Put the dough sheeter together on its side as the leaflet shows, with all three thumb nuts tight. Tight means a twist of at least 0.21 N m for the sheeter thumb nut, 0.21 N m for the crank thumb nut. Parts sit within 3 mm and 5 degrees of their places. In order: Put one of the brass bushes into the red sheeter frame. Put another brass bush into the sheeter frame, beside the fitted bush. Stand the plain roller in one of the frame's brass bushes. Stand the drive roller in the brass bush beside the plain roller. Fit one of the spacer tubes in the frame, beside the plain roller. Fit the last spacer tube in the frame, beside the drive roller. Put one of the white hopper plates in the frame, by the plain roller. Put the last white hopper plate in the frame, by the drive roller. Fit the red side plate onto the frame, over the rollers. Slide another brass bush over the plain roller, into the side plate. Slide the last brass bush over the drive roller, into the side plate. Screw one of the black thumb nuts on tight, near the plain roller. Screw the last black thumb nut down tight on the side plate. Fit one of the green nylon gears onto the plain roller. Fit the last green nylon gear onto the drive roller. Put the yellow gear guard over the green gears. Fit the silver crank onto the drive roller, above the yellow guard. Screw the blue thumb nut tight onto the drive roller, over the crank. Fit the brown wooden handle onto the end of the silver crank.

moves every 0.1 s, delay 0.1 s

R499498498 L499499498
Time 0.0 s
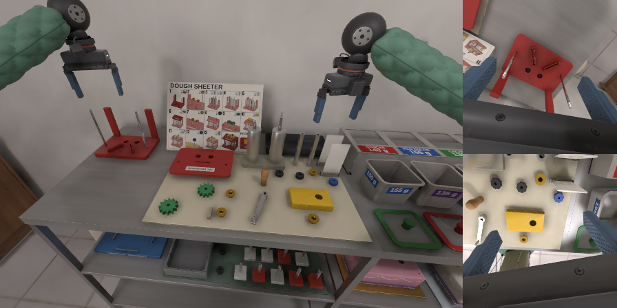C536 R573565386500600500598500520110e667563319 L390555408500600500402500480110e335552307

R499499499
hold
Re497499504 L499499499e503499504
Re498495502 Le503497503
hold
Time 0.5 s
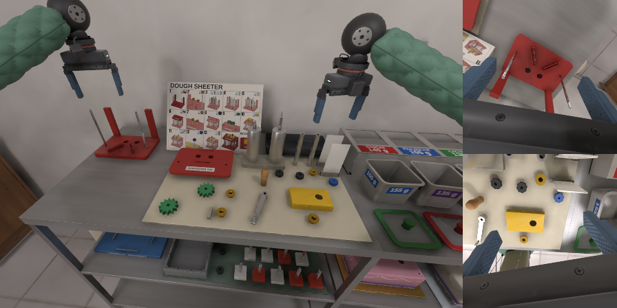C536 R573566386500600500598500520110e667563319 L390556408500600500402500480110e335552307

Re499494501 Le502497503
Re499492501 Le502496502
Re500489500 Le502492502
Re499491500 L499500498e502494502
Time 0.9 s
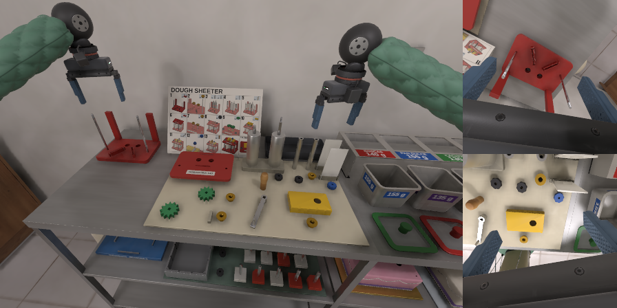C536 R573571386500600500598500520110e668564317 L390561408500600500402500480110e334555306

Re500488499 Le502492502
Re500485499 Le501490501
Re500486499 Le502491501
R499500498e499488500 Le502492502
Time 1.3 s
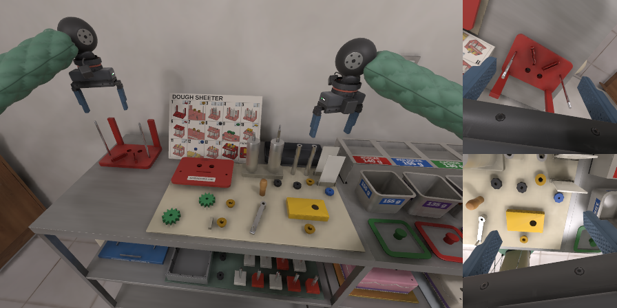C536 R573579386500600500598500520110e669566314 L390569408500600500402500480110e333559305

Re499486500 Le502491502
Re499487501 Le503492501
Re499486501 Le503491501
Re499485501 Le502489501
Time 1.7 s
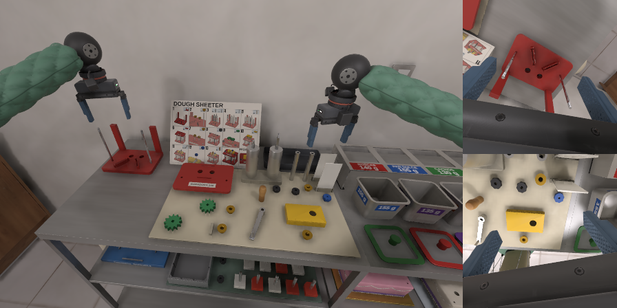C536 R573588385500600500598500520110e670568312 L390577408500600500402500480110e332563303

Re498487502 Le503490502
Re498489502 Le503491502
R499497499e497488502 Le503491502
Re498486502 Le503490502
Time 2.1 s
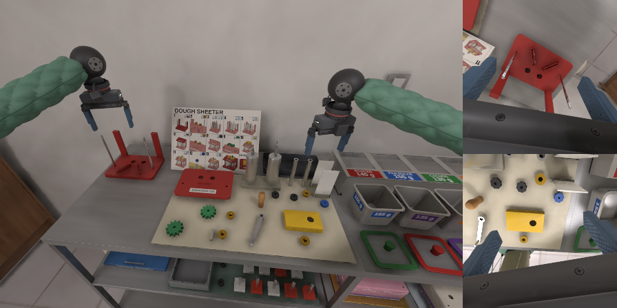C536 R573596385500600500598500520110e671569310 L390586408500600500402500480110e331567302

Re498486503 Le504490502
Re497487503 Le504490502
Re497487503 Le504490503
Re497490504 Le504491503
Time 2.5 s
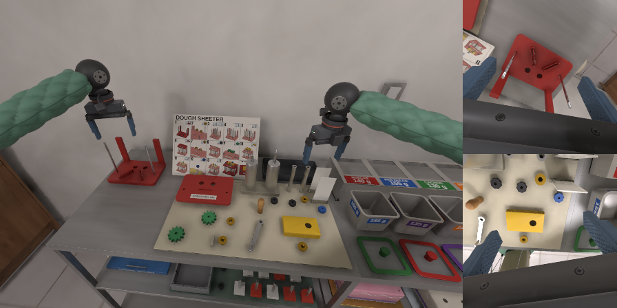C536 R573605385500600499598500520110e672571309 L390595408500600500402500480110e331571300

Re497494504 L500498498e504494504
Re496496505 Le504496504
R499497499
Re496500506 L499498499e505499505
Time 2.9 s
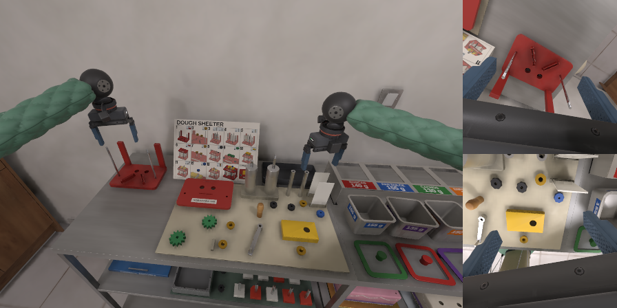C536 R573611385500600500598500520110e672572308 L390601408500600500402500480110e330573300

hold
hold
hold
hold
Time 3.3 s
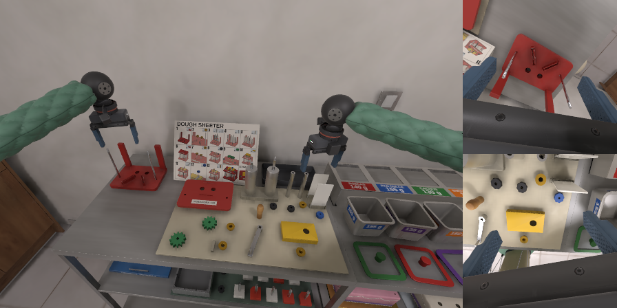C536 R573612385500600500598500520110e672572308 L390602408500600500402500480110e330574299

hold
hold
B501503500
B503510500
B505521499
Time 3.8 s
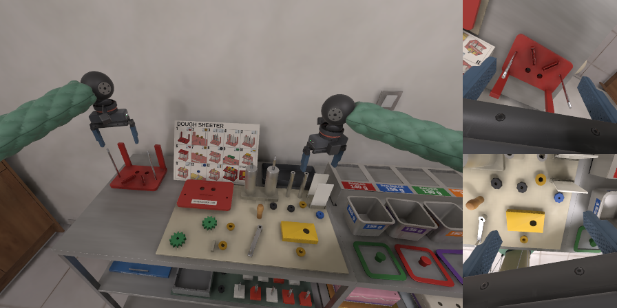C536 R573612385500600500598500520110e672572308 L390602408500600500402500480110e330574299

B508531499
B510541500
B512549500
R499498498 B514557499
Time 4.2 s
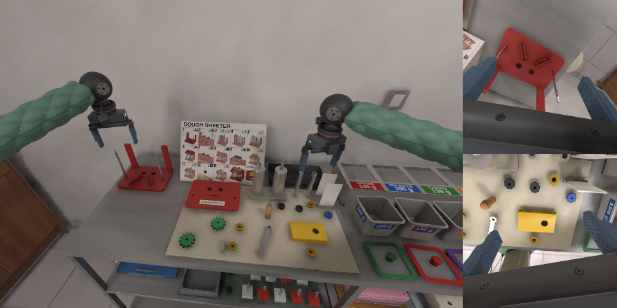C536 R572612385500600500598500520110e670573309 L388602408500600500402500480110e328574299

B515561499
B516563499
B517565499
B516564500
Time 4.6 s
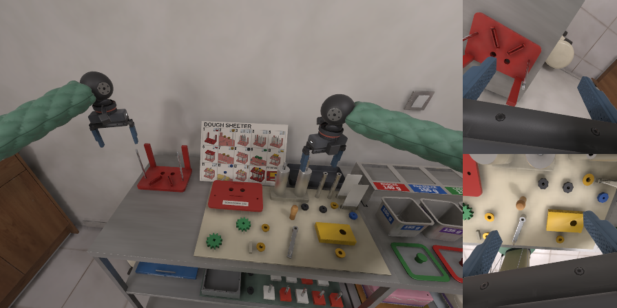C536 R573612385500600500598500520110e672572308 L390602408500600500402500480110e330574299

B515561500
B514556500
B513550500
B510540500
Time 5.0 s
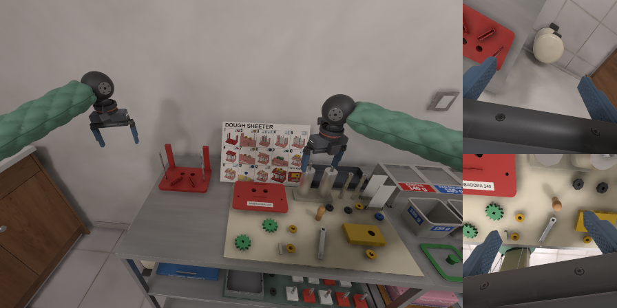C536 R574612385500600500598500520110e673572307 L391602408500600500402500480110e331574299

B508531499
B505520499
B502509500
hold
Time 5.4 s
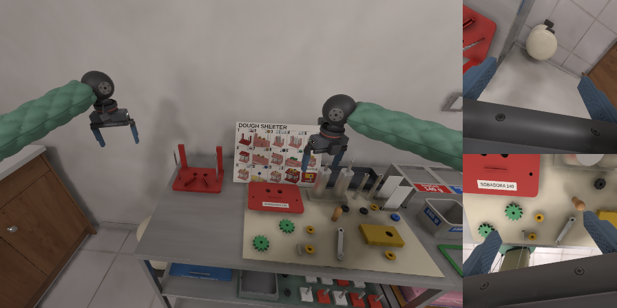C536 R575612385501600500598500520110e675572307 L391602408501600500402501480110e333574300

hold
hold
hold
hold
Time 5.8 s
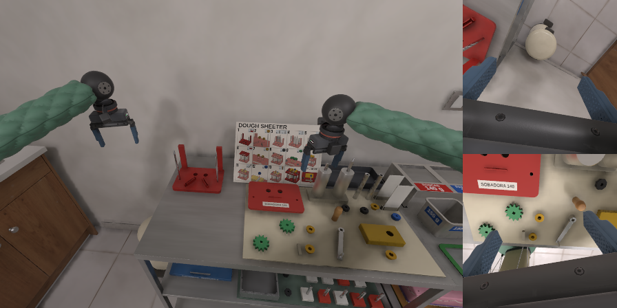C536 R573612385500600500598500520110e672572307 L390601408500600500402500480110e330574300

hold
hold
hold
R497486497500499500500 L500488498499499500500
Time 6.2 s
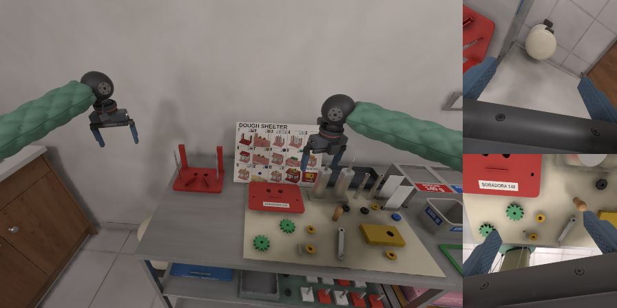C536 R573612385500600500598500520110e673572307 L390602408500600500402500480110e331574299

R490475494500497500460 L498478498497498498500e504484508
R475472484500490500460 L496473496491491491500e504478509
R462480473500482500460 L494474493484484484500e507488511
R460500462500475500472 L495480493481480479500e509505510
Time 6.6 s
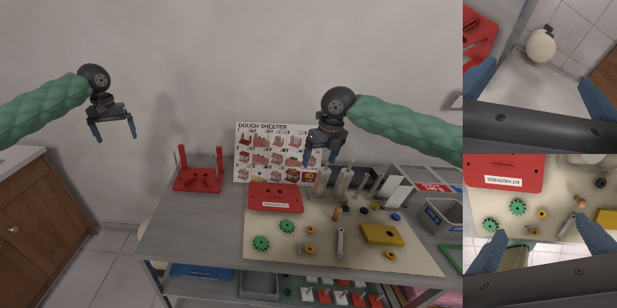C536 R569605383500600500596500526081e670572310 L389595407505600494403504475110e330568300

R466522456500472500500 L496485494481479476500e508512508
R479541454500473500500 L497490495484478473500
R492549455500475500500 L498491496487478471500
R505555457500477500500 L498493496490478470500
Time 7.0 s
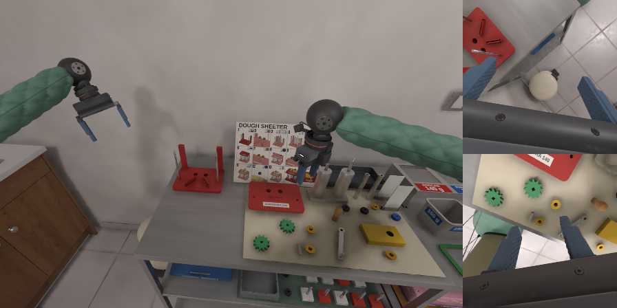C536 R556612366500600500580500559053e669575312 L389589405542588477420523445110e331571300

R512556461500480501500 L498494497493478470500
R517559466500484501500 L496497499497478469500
R518560471500486500500 L495500501500480470500
R517558478500489500500 L493504502502483474500e494533475
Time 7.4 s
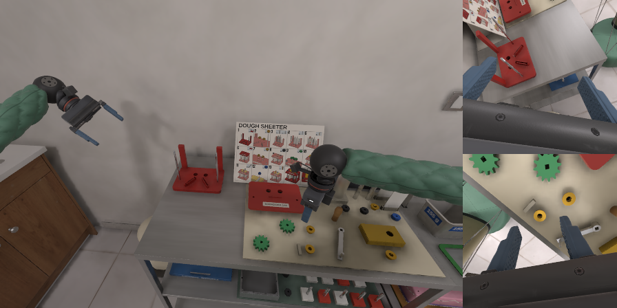C536 R560636351500600500560500580053e676576300 L388587405580559488456543421110e326584290

R515554484500491500500 L494507502503486480500
R511542490500495500500 L497508501502491487500
R507531494500497500500 L499509500502495493500
R503520497 L501507500
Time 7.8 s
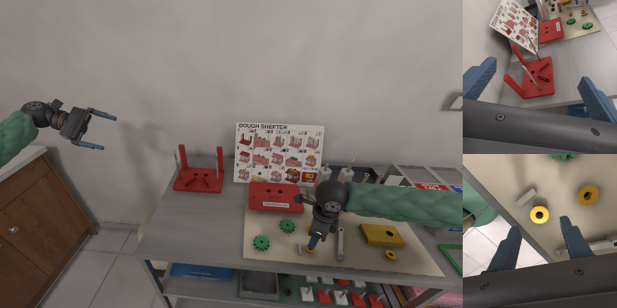C536 R566659344500600500549500587053e679577293 L386589407594533507487554417110e323595279

R501511498 L501504499
R499505498
R499503498
hold
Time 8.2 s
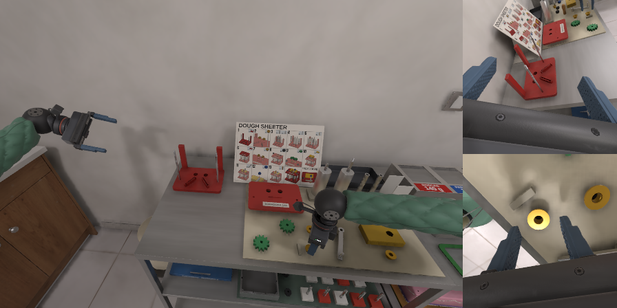C536 R567665343500600500548500588053e679579293 L386592407595531509490555417110e323597278

hold
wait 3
R499498499 L499497497
R499497498
hold
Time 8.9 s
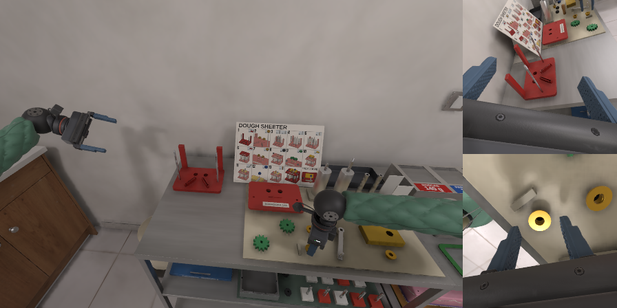C536 R566666343500600500548500588053e679579293 L386591406595531509489555417110e323597278

hold
hold
Re497500507
hold
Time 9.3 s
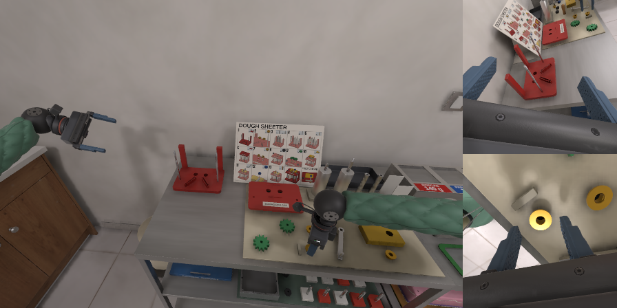C536 R566665343500600500548500588053e679579293 L386591406595531509489555417110e323597278

Re497495509
R500499499
Re497495509
Re497495509
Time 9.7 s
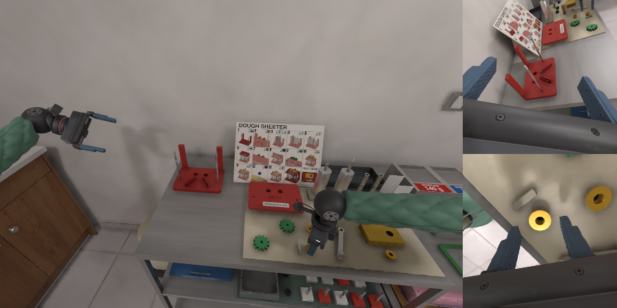C536 R566665343500600500548500588053e679576295 L386591406595531509489555417110e323597278

hold
Re497495509
hold
Re498493509
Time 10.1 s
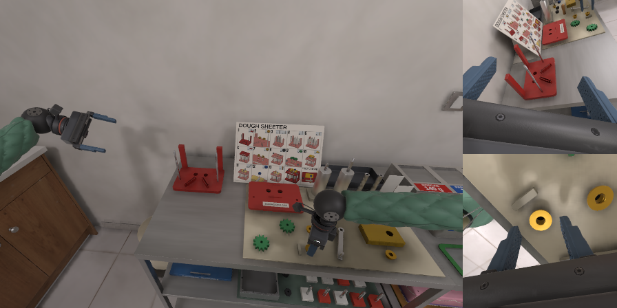C536 R566665343500600500548500588053e678573296 L386591406595531509489555417110e323597278

hold
Re496494510
hold
Re496494510
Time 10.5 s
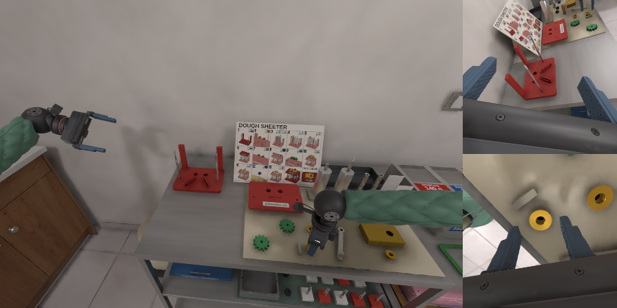C536 R566665343500600500548500588053e678570298 L386591406595531509489555417110e323597278

Re496494510
Re496491511
hold
Re497494509
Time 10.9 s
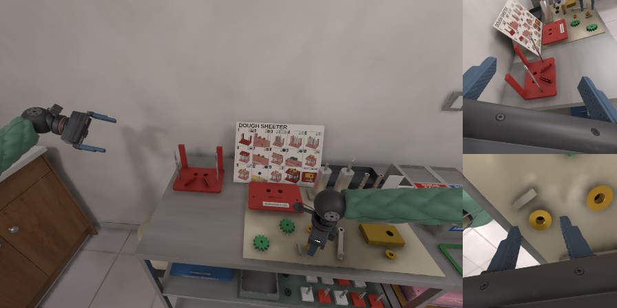C536 R566665343500600500548500588053e677567300 L386591406595531509489555417110e323597278

Re496494510
Re495493511
Re496491511
hold
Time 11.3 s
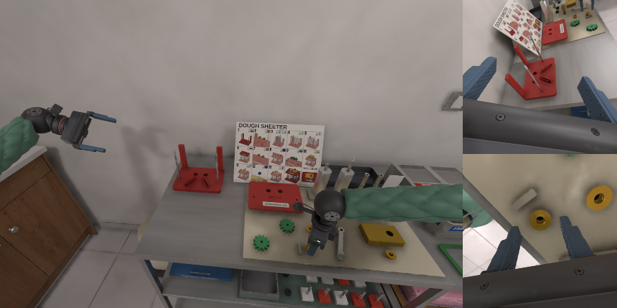C536 R566665343500600500548500588053e677564302 L386591406595531509489555417110e323597278

Re495492511
Re494489513
hold
Re495490512
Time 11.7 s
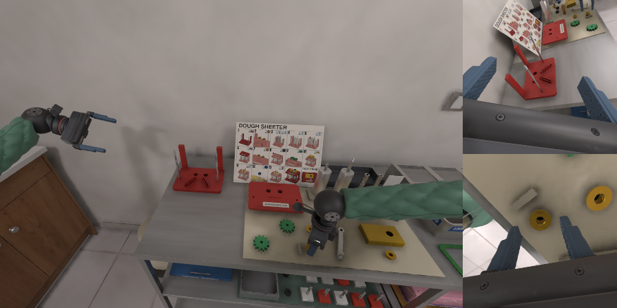C536 R566666343500600500548500588053e676560304 L386591406595531509489555417110e323597278

Re495489512
hold
Re495495510
hold
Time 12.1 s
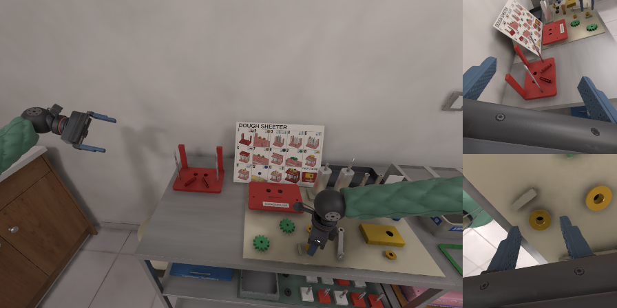C536 R567665343500600500548500588053e675557305 L386591406595531509489555417110e323597277

hold
hold
R500501499
R500506500
R499510501
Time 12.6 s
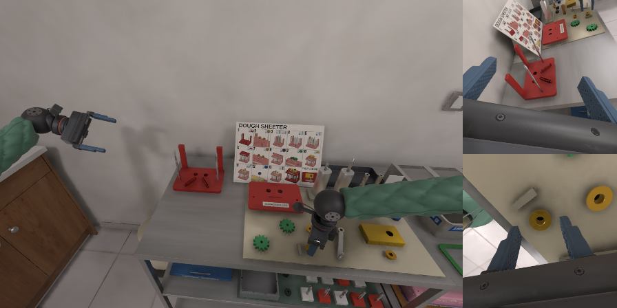C536 R566666343500600500548500588053e675556306 L386591406595531509489555417110e323597278

R500511500
R500510499
hold
R500500499500500500460
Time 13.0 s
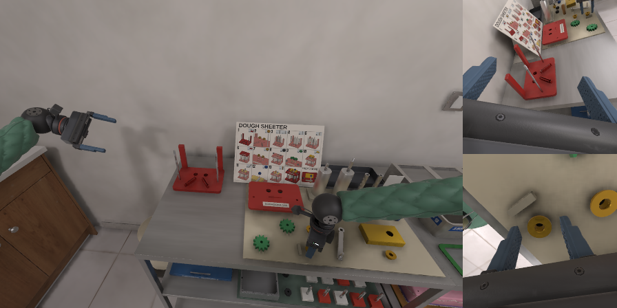C536 R566670343500600500548500588053e674557308 L386591406595531509489555417110e323597277

R500498499500500500460
R500499499500500500460
R500499499501500500460
R500499499501500500490
